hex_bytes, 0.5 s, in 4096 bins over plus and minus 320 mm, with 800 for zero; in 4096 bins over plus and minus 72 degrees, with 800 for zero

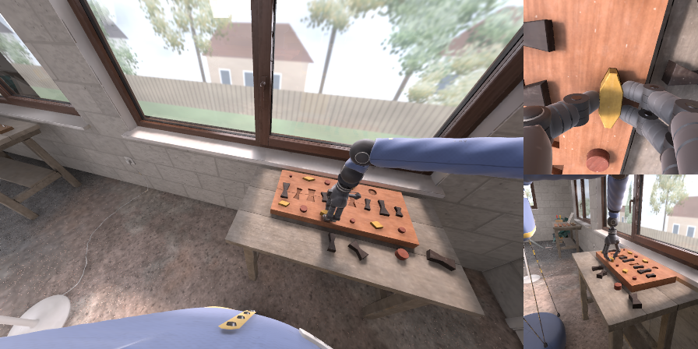R 316 720 462, -7 100 0, -19 -1 -98, 21, tips 0 -22 176, 15 21 178, -15 20 178. Base. Camera 788, 0 71 71, 100 0 0

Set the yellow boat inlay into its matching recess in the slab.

7F9801815800849800F62800800800800800800800800800800800800
